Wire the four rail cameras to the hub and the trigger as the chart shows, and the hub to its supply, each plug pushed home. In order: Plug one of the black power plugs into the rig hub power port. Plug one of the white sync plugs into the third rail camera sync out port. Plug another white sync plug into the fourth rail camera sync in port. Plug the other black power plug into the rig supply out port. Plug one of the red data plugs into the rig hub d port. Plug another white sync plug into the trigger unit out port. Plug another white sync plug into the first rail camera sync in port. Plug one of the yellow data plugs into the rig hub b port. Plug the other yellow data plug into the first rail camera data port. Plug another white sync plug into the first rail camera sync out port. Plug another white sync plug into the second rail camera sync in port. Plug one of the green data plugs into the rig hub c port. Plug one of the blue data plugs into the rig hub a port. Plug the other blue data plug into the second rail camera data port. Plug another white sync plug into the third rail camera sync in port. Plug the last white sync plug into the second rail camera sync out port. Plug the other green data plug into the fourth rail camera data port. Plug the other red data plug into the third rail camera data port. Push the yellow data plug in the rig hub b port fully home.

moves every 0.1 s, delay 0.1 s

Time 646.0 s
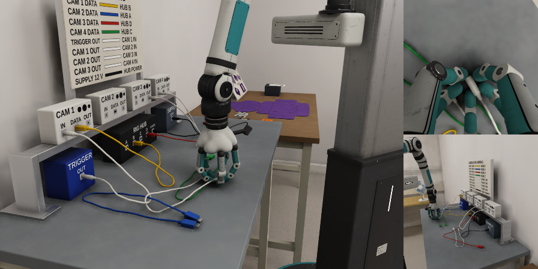C517 R509598469504599510456511411025t500479645i518494645m512516645r487516645l480494645e539441483

R500498498515500493500t500499501r500501501
R500498498515500493500i501500501m500501500
R499498498515500493500
R499499498515500493500
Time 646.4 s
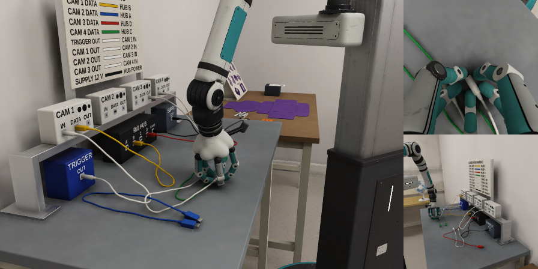C517 R509597468515594531458534416027t500478646i520494646m513517646r487517646l479493646e540448478

R498499499515500493500t500501500m499500500
R498499499515500493500
R499499498514500493500
R499499498513500493500r501500500
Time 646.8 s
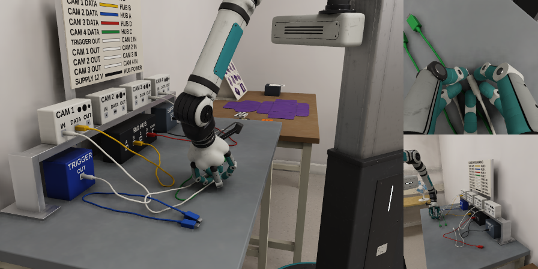C517 R508597467524583551463556426026t500479646i520494646m512517646r487517646l479493646e541461474

R500499500509500496500i499500500
hold
Rm499499500l501501500
hold
